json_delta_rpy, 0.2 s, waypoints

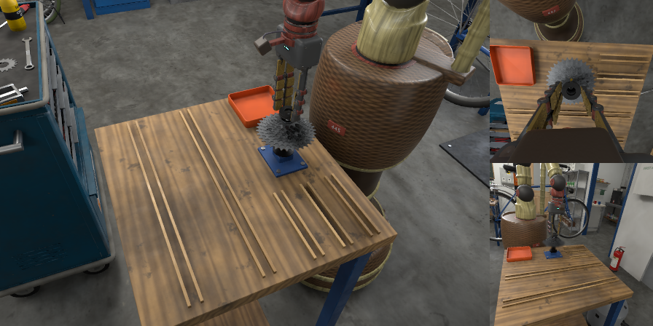R 441 -6 166, 0 0 -100, 29 96 0, 41. Base. Camera 1000 391 668, -51 -48 -71, -71 71 3

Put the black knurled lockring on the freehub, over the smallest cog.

{"arm": {"position": {"x": 0.0, "y": 0.0, "z": -8.0}, "grip": 0.24}, "base": {"forward": 0.4, "left": 0.6, "turn_left": 0.0}}
